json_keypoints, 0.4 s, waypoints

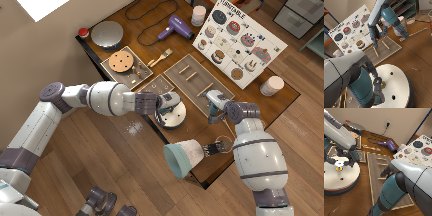R 849 -210 854, -12 12 -99, 74 68 0, 85, tips 21 -14 152, 21 130 153, 9 54 93. L 763 -55 834, 0 0 -100, -94 35 0, 13, tips 24 -34 134, 26 -79 135, 8 -55 84. Base. Camera 481 -184 1695, 29 18 -94, 51 -86 -1
{"right": {"points": [863.3, -224.9, 972.4, 810.4, -245.4, 854.3, 887.6, -174.4, 854.0], "thumb": [21.4, -13.6, 151.9], "index": [21.4, 129.6, 152.7], "middle": [8.9, 53.9, 92.7]}, "left": {"points": [763.5, -55.2, 953.7, 748.1, -49.2, 833.7, 778.8, -60.6, 833.6], "thumb": [24.4, -34.1, 133.7], "index": [26.0, -79.4, 135.2], "middle": [8.4, -54.9, 84.4]}, "base": [0.0, 0.0, 0.000]}

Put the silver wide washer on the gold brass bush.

{"right": {"points": [863.6, -225.3, 972.4, 810.7, -245.8, 854.4, 888.0, -174.8, 854.1], "thumb": [21.5, -12.3, 152.6], "index": [21.4, 129.8, 152.6], "middle": [8.9, 53.9, 91.9]}, "left": {"points": [761.7, -56.2, 949.7, 748.1, -50.9, 829.7, 775.4, -61.0, 829.6], "thumb": [24.3, -36.9, 132.1], "index": [25.9, -76.4, 133.8], "middle": [8.5, -54.9, 84.5]}, "base": [0.1, 0.1, 0.000]}
